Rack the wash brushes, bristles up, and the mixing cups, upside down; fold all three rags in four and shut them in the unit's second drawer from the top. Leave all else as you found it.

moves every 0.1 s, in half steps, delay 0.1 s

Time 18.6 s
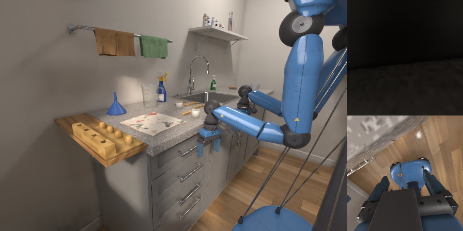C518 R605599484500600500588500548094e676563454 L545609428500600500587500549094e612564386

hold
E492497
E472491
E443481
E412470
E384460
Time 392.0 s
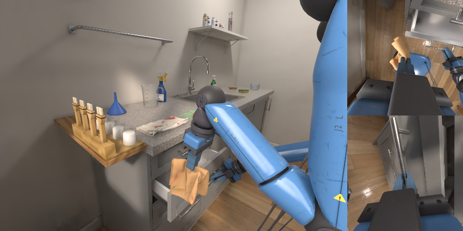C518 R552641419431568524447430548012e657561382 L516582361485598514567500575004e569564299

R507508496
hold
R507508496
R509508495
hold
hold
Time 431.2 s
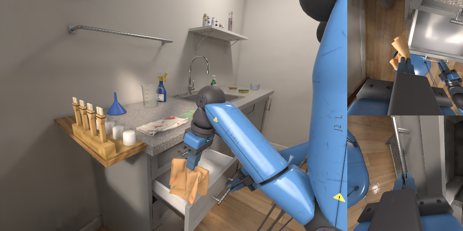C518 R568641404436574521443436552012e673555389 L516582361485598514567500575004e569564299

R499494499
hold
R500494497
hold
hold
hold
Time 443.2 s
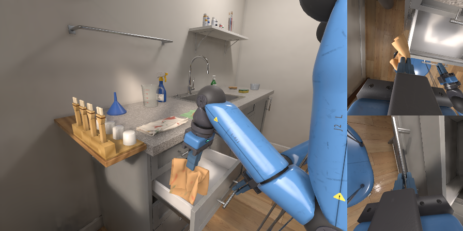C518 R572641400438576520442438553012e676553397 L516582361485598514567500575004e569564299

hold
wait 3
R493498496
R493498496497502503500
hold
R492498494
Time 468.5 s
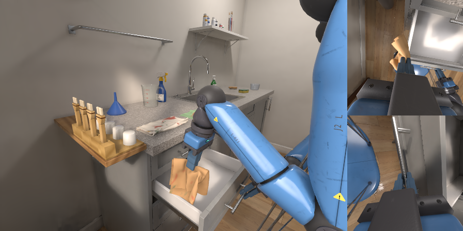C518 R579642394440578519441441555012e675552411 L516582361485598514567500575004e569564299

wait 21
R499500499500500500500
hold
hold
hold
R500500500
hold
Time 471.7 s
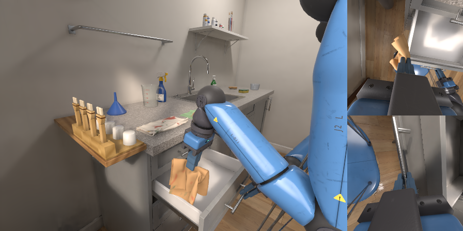C518 R579642394440578518440441554012e675551411 L516582361485598514567500575004e569564299

hold
R500500500500500500516
hold
hold
hold
hold
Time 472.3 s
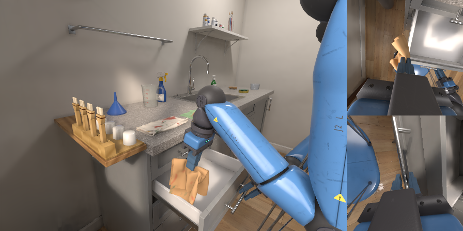C518 R579642394440578518440441554028e675552411 L516582361485598514567500575004e569564299

hold
R500498500
R502494496499502501500
R503488492494504503500
R511478495494504503500
R521470502497506500500
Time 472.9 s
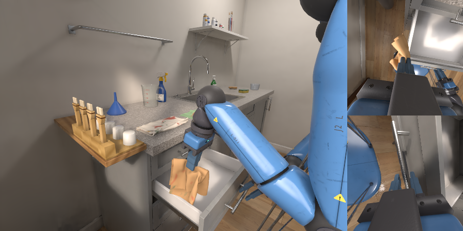C518 R580640393439577518442442557028e675551413 L516582361485598514567500575004e569564299

R524466511494512497500
R525466520493516496500
R526466528492522494500
R523464530490526493500
R523464533489528491500
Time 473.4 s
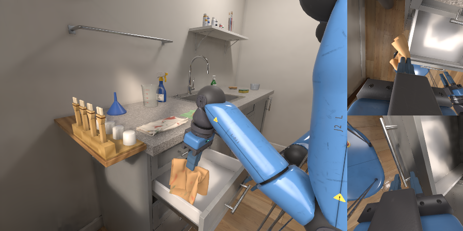C518 R587630398446581521450448569028e682546415 L516582361485598514567500575004e569564299

R523464533487530493500
R523462533487530493500
R522460535487530493500
R520462536487530493500
R519464537489530491505
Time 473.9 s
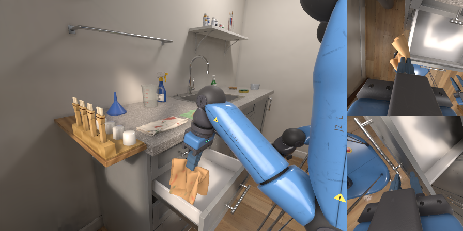C518 R593620408459588525468461586028e692542386 L516582361485598514567500575004e569564299

R516464540487530493500
R513466546487530495500
R509470550487530495500
R503474550487530495504
R497478555487530498500
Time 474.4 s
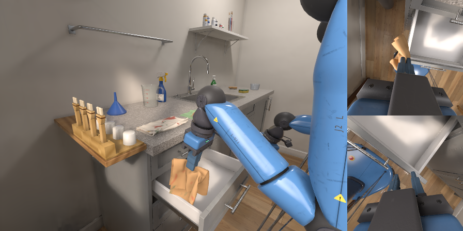C518 R596610421472593524496474597037e673547355 L516582361485598514567500575004e569564299

R494480558487532498504
R491480558487532498500
R491482558487532498504
R491484558487530498500
R491482558487530498504
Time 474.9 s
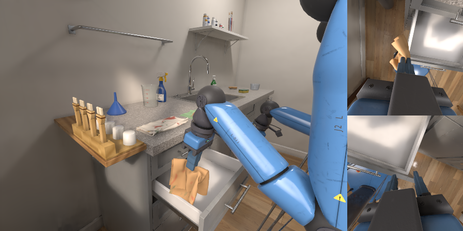C518 R594605437479596519525486596045e653558362 L516582361485598514567500575004e569564299

R492482555487532498500
R493482554487532498504
R493480554487530498500
R492480555487530498504
R492482555487530498500
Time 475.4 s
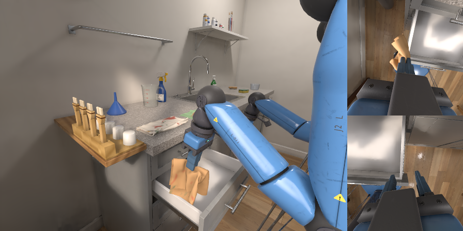C518 R591599452485598512552497585057e638564379 L516582361485598514567500575004e569564299

R492484552487530498500
R493486542490524498500
R496488531493516498500
R498494516497510500500
R500498506500504500504
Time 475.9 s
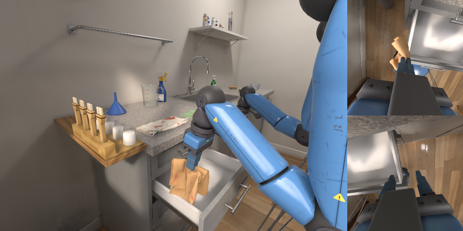C518 R590596463488599506568503574057e631565392 L516582361485598514567500575004e569564299

R500500500
hold
R500500500500498500497
hold
hold
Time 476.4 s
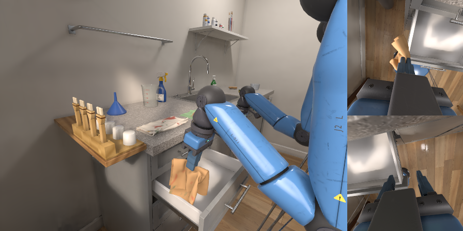C518 R590596463488599506567503574061e631565392 L516582361485598514567500575004e569564299

L494508500
L490518501499500499500
L483532502496500498500
L474540502494500497500
L473544501494500497500
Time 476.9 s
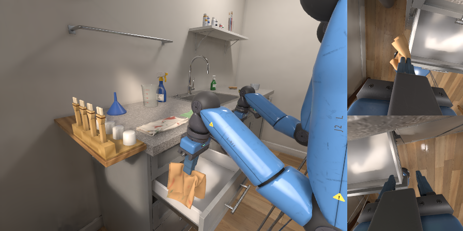C518 R590596463488599506567503574058e631565392 L513588361486598512567501575004e569564299

L474544502494500497500
L473542504494500497500
L473540504496500496500
L474542505494500497500
L477544505494500497500
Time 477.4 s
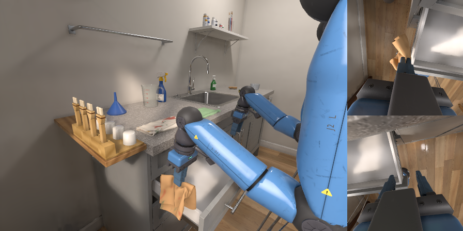C518 R590596463488599506567503574058e631565392 L505601362490599506567502575004e565565305

L479542504496500498500
L481538507494498500500
L488534514493498501500
L495532521491500503500
L506526527490500507500
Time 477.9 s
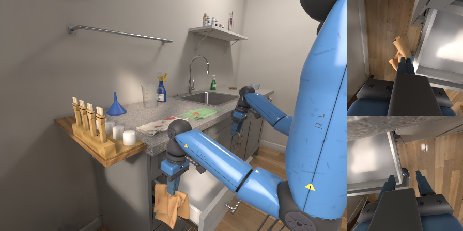C518 R590596463488599506567503574058e631565392 L500612365491600500566507575004e561565309

L515522530488500508500
L519520534488500508500
L522518537488500508500
L523518539490500510500
L523520539491500508500
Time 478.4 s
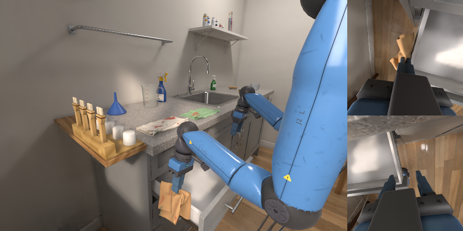C518 R590596463488599506567503574058e631565392 L506618375482598488565521573004e557565314

L523524536490500507500
L525526535490500507500
L525526532490500507500
L526524530490500507500
L526524530491500508500
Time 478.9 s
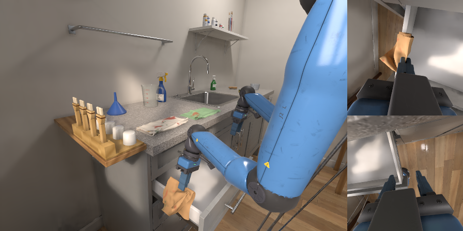C518 R590596463488599506567503574058e631565392 L511624384476595479563531571004e554565321

L526528533491500508500
L527528532490500507500
L526524530491500505500
L521518525494500506500
L515512516497500503500
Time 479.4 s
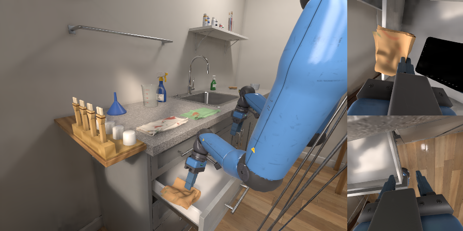C518 R590596463488599506567503574058e631565392 L518632393469591471560542568003e553563332

L508504506499500501500
L503500500
hold
hold
hold
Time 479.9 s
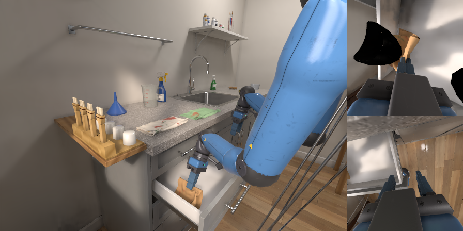C518 R590596463488599506567503574058e631565392 L520633394468590470560544567003e554562335

hold
hold
L503504503
L508510509499500501500
L514514517497500503500
L519516523498500504500
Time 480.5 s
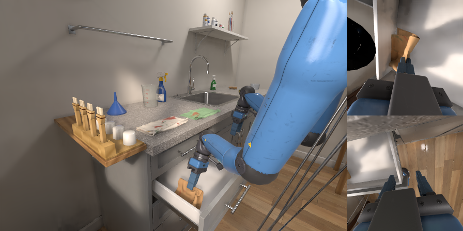C518 R590596463488599506567503574058e631565392 L522635396468589469559545567003e554561339

L523518525498500504500
L523520522497500503500
L521522522497502503500
L519522520498502504500
L519526520498500504500
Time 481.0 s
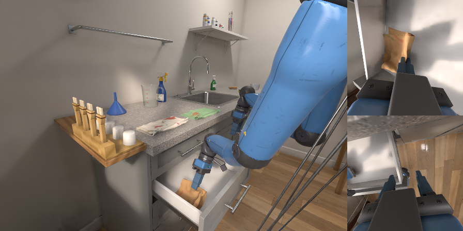C518 R590596463488599506567503574058e631565392 L527640402464587467558549565003e555558347

L518528522497500503500
L514520517
L510512510
L506506503500500500500
hold
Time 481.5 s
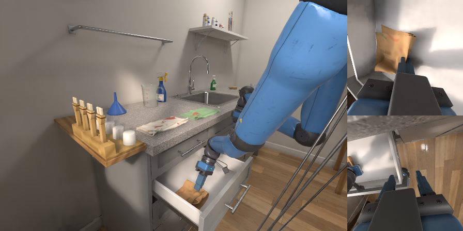C518 R590596463488599506567503574058e631565392 L530645406462586465557551564004e556552359

hold
hold
L500502500500500500519
hold
hold
hold
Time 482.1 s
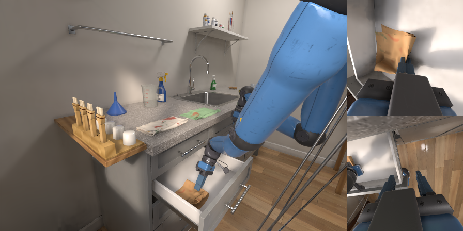C518 R590596463488599506567503574058e631565392 L531646406462586465557551564011e556552360

hold
hold
R500500500 L503500503
L504494504
L507484507
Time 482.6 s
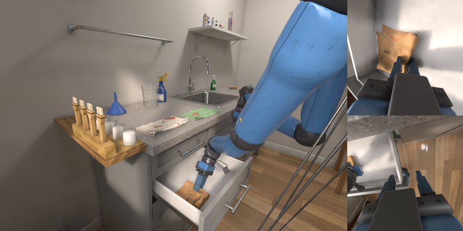C518 R590596462488599506567503574058e631565392 L531645406462586465557551564023e556552359

L511472509503500497500
L515462510504500496505
L512450510509500492500
L510442507512500489512
L507436502517500486500
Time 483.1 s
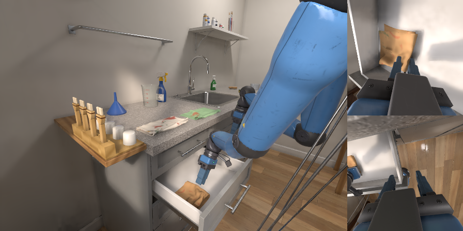C518 R590596463488599506567503574058e631565392 L534635409466589470560545566023e557557350

L504430499520500484515
L506426497522500482500
L504428499520500484504
L503444497514498486500
L500462497510498490500
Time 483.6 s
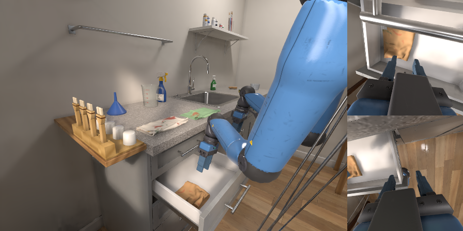C518 R590596462488599506567503574058e631565392 L536617409479597487565524572046e556562337

L500482500506500494500
hold
hold
L497510489500500497503
L492522474500500492492
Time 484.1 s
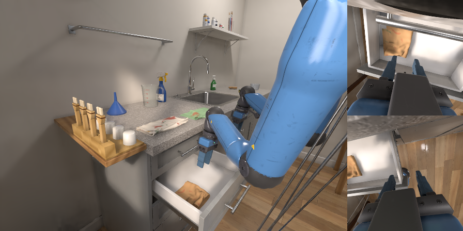C518 R590596463488599506567503574058e631565392 L536613408484598492566516574046e555563334

L488538459499498484500
L489550447499498479487
L487554446501498477500
L484554449501498480500
L487552457499500484500
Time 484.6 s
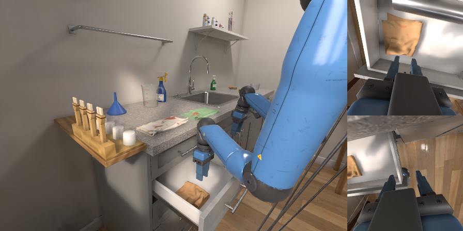C518 R590596462488599506567503574058e631565392 L533625396502600492566505575033e554565323

L491550464500500489500
L494546476500500494500
L496546482500500497503
L498548486
L497548489
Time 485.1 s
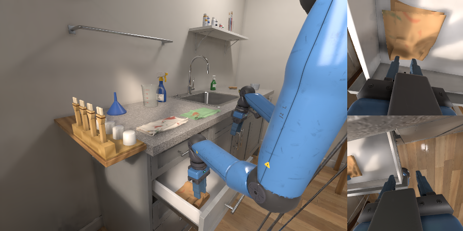C518 R590596463488599506567503574058e631565392 L531638388509599492567500575033e555565320

L497538491
L497524494500500500494
L499510499
L500502500
hold
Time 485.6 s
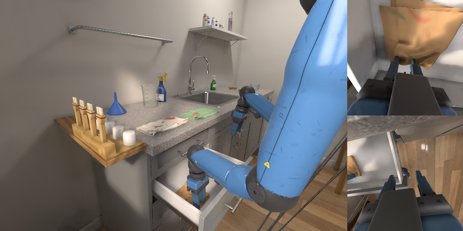C518 R590596463488599506567503574058e631565392 L530646386510599492566500575030e554565321

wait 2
L500500500
L500502500
L500504500
L500506500
hold
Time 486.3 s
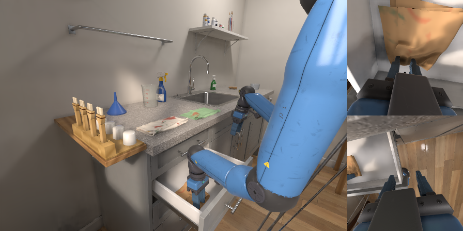C518 R590596462488599506567503574058e631565392 L530647386509599492566500575030e554565321

L501506499
hold
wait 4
L500494500
L500480500
L500460506
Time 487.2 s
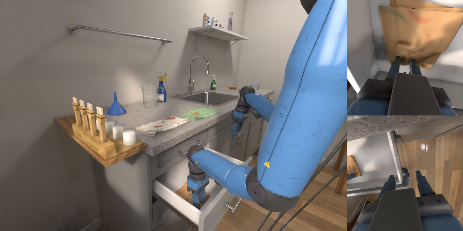C518 R590596462488599506567503574058e631565392 L530646386509599492566500575030e554565321

L500442508501500501504
L501432510504500504500
L500428511506500506511
L498424516507500507500
L497422517510500510515
